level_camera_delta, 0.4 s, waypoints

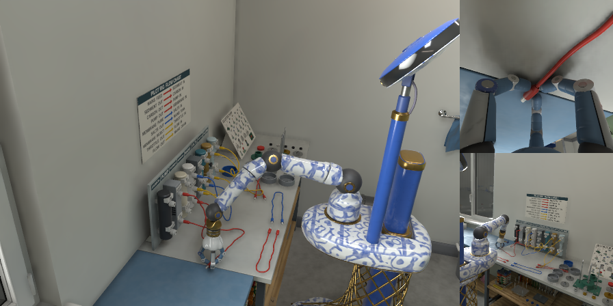R -50 1157 1312, -3 99 -16, 91 -4 -42, 17, tips 0 -18 132, 13 8 132, -14 9 133. Base. Camera 1158, 1 43 90, 100 -2 0

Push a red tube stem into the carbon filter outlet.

R500501500500500500498t500499500i496498501m499500500 B500500500
